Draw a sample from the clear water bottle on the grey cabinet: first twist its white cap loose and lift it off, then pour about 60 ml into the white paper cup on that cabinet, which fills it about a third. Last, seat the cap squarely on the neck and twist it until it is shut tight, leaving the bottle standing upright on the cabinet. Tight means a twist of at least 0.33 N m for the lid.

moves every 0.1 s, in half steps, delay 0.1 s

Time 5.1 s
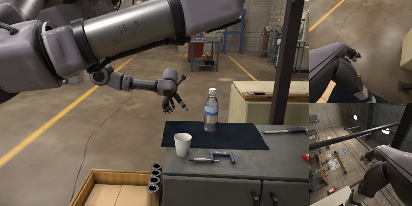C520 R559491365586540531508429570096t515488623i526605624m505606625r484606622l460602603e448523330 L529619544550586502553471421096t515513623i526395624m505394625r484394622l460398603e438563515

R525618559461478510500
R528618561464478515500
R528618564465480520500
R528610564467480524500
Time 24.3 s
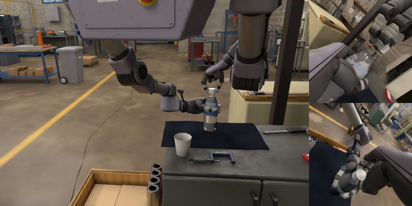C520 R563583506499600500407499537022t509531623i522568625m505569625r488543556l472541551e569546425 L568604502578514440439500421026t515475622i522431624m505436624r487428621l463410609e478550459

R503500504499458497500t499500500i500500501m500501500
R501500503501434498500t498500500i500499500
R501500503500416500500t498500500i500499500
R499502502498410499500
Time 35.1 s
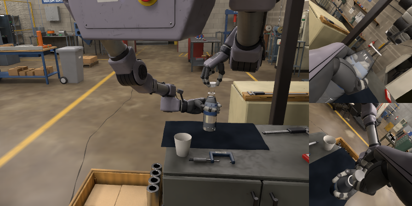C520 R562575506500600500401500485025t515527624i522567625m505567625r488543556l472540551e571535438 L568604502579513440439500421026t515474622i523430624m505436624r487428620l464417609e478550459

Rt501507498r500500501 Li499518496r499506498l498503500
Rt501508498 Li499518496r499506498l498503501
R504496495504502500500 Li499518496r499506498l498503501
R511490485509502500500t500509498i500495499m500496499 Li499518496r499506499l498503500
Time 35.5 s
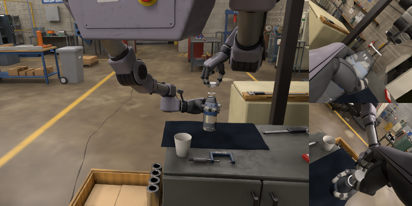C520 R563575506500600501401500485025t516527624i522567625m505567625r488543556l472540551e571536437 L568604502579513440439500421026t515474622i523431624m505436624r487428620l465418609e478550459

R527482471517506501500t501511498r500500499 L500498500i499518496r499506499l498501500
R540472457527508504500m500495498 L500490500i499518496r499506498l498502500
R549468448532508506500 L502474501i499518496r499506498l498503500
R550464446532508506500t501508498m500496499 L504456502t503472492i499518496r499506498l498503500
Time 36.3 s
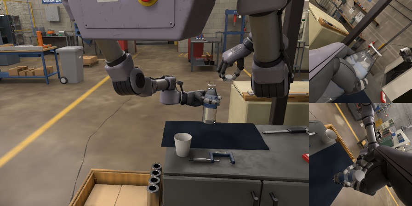C520 R577564492497594533400499495025t515526624i522567625m505567625r488543556l472540551e583549413 L566591501579515440439501421026t514474622i523431624m505437624r487428620l465418609e475557445

Rt501511498i500495499m500496499 L440480454510498502500t504472492i500518496r499506498l497503500
Rt501514497i500493499m500494499r500500499 L425488443513498501500i500518496r499506498l497502500
Rt502515496i499492498m500493498l500501499 L417494437514498502500i500518496r499505499l497502500
Rt501513496 L415496436514498502500i500518496r499505499l497503500
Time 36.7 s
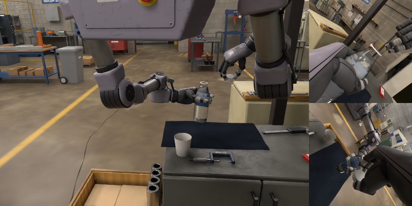C520 R577564492496594534400498495024t515528624i522567626m505567626r488543557l472540552e583549412 L551589490580521443441506419025t514474622i523431624m505437624r487428620l464417608e466562426

Rt501509498i500494499m500495498 L415496436514498502500i500518496r499505499l497503501
Rt501507498i500496499m500496498 L413496435516498503500i500518496r499506499l497503501
Rt501506499m500497499 L417496437516498503500i500518496r499506499l497503501
Rt500505499i500497499m500498499 L420498440516498503500i500518496r499506498l497502500
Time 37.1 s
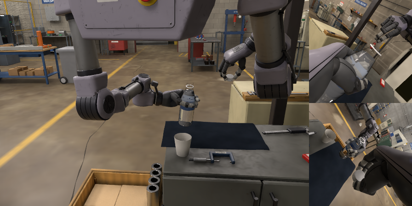C520 R577564492496594534400498495025t515527624i522567625m505566625r488543556l472540551e583549412 L534589477580529448443513419025t514474622i523431624m505437624r487429620l464417609e451563409

Rt500506498l500500501 L434504452520500505500i500518496r499506498l496502500
Rt501508498m500497499 L454510470525500507500i500518496r499506498l496502500
Rt501509498i500496499m500496499 L477518487529500509500i500518496r499505499l496503500
Rt501513497i500493498m500494498l500500499 L490524498533500509500i500518496r499505499l496503500
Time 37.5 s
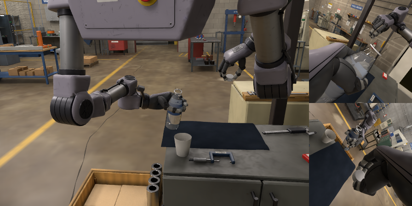C520 R577564492497594534400498495025t515527624i522567625m505567625r488543556l472540552e583549412 L524591470579541454443523422025t515474622i523431624m505437624r487429620l464418608e441561401

Rt501515496i499492498m500493497 L498528504535500510500i500518496r499505499l496503500
L500530504535500510500t504472492i500518496r499506498l496503500
L498524504529500509500i500518496r499506498l496503500
Rm500493498 L499516502519500507500i500518496r499506499l496504501
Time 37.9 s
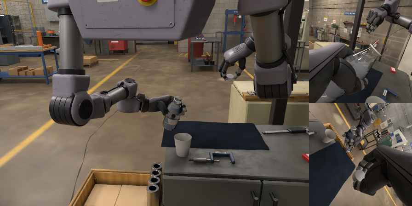C520 R577564492497594534400498495024t515528624i522567625m505566625r488543556l472540551e583549412 L523598471576555465441537429025t515474622i523431624m505437624r487429620l465418608e442561399

L499508502511500505500i500518496r499505499l496504501
Li500518496r499505499l496503500
Li500518496r499506498l496502500
Li500518496r499506498l496502500
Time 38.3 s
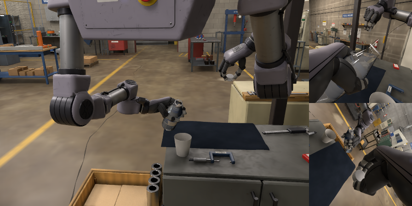C520 R577564492497594534400498495024t515528624i522567625m505566625r488543556l472540551e583549412 L523599471575557468440539430025t515474622i523431624m505437624r487429620l465419608e443560399

Rt502513497m500494498 Li500518496r499506498l496503500
L500502500505500503500i500518496r499505499l496503500
L500508500512500503500i500518496r499505499l496503500
Rt501512497i500493499 L501518503519500507500i500518496r499505499l495503500
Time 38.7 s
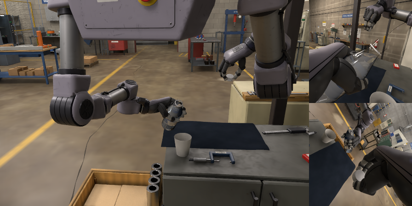C520 R577564492497594534400498495024t515527624i522567625m505566625r488543556l472540551e583549412 L523600471575559470440541432025t515474622i523431624m505437624r487429620l465419608e443560399

Rt501511497m500495498 L501528503527500508500i500518496r499506498l495503501
Ri500494499 L500534504533500511500i500518496r499506498l495503501
Rt501509498i500495499m500496499 L498536504534500512500t504466487i498521494m500507497r500503500l501506501
Rt501508498 L497532505534500512500
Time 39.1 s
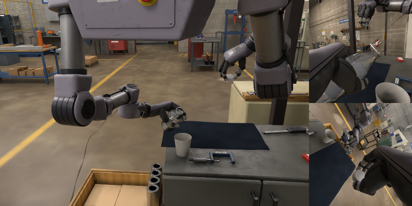C520 R577564492497594534400498495024t515527624i522567626m505566625r488543556l472540551e583549412 L523607472571568483437550441025t516474622i522431624m505437624r487429620l465419609e445560398

Rt500507499i500496499m500497499 L497530505533500509500
Rt500506499 L497526505531500510500
Rm500497499l500500501 L497520507527500508500
Rt501505499i500497499m500498499r500500501 L498514508521500507500
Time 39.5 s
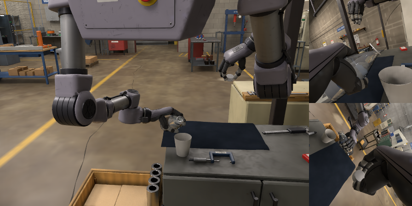C520 R577564492497594534400498495025t515526624i522567626m505566625r488543556l472540551e583549412 L523614474567574498434558453023t516473622i522432624m505438623r487429621l465420609e445560398

Ri500498499l500499501 L497510507519500507500
Rr500499502l500499501 L497504505519500507500
Rt500507499l500499501 L498500504517500506500
Rt501510498i500495499m500496499r500499500 L498498504517500506500
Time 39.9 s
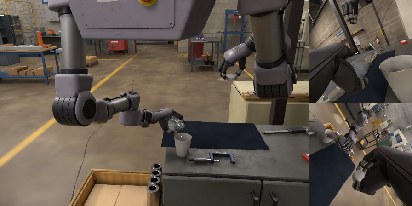C520 R577564492497594534400498495025t515527624i522567625m505567625r488542558l472539552e583549412 L522615475564577507432561460023t517473622i522432624m505438623r487429621l465420609e445560397

Rt501512497i500494499m500495499r500501499l500501499 L500498504517500506500
Rt501511497r500501498 L499498502514500504500
Rt501509498 L499496502510500502500
Rt500507498i500495499m500496499
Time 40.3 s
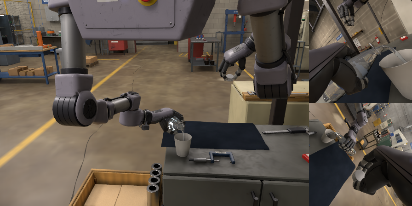C520 R577564492497594534400498495024t515528624i522567625m505567625r488543556l472540551e583549412 L522615476562577515430563466023t517473622i522432624m505438623r487429621l465420609e446560396

Rt500506499i500496499m500497499
Rt500505499r500500501
Rt501504499i500497499m500498499l500499501
Rr500499502
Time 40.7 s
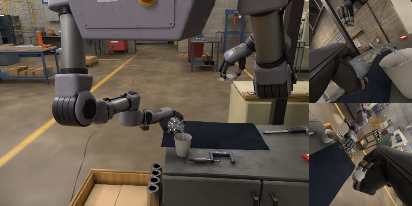C520 R577564492497594534400498495025t515526624i522567625m505567625r488543557l472540552e583549412 L522615476562577515430563466023t517473622i522432624m505438623r487429621l465420609e446560396

Rt501506499l500499502
Rt500509498i500496499m500497499l500500501
Rt501512497i500494499m500495499r500500499l500500499
Rl500501498
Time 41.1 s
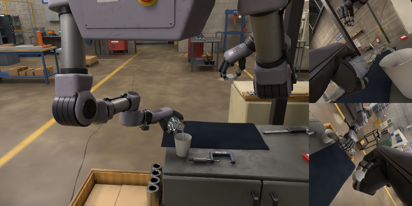C520 R577564492497594534400498495025t515527624i522567625m505567625r488542558l472539553e583549412 L522615476562577515430563466023t517473622i522432624m505438623r487429621l465420609e446560396

Rr500501498
Rt501509498m500495498
Rt501508498i500495499m500496498
Rt501506498i500496499
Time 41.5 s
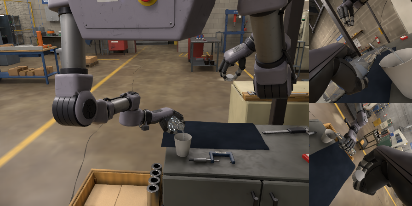C520 R577564492497594534400498495024t515527624i522567625m505566625r488543556l472540551e583549412 L522615476562577515430563466023t517473622i522432624m505438623r487429621l465420609e446560396

Rt500506499m500497499
Rt500508498
Rt501512498i500494499m500495499
Rt501513497
